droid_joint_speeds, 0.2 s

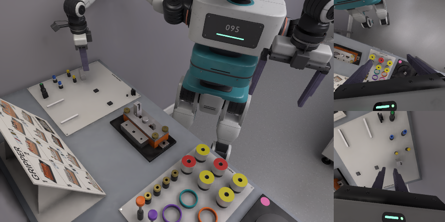R joints 64 118 -74 110 99 -79 -131, 228 -580 958, 0 0 -100, -83 -55 0, 29. L joints 135 37 -107 99 -54 96 -121, 407 167 1174, 0 0 -100, 0 100 0, 128. Torso joints 386. Base. Camera 1012 -13 1613, -69 -15 -71, -29 95 8

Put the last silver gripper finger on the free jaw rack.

[0.04, 0.07, -0.21, -0.37, 0.06, 0.09, -1.54, 0.77, 0.00, 0.00, 0.00, 0.00, 0.00, 0.00, 0.00, 0.00, 0.000, 0.000, 0.000, 0.00]
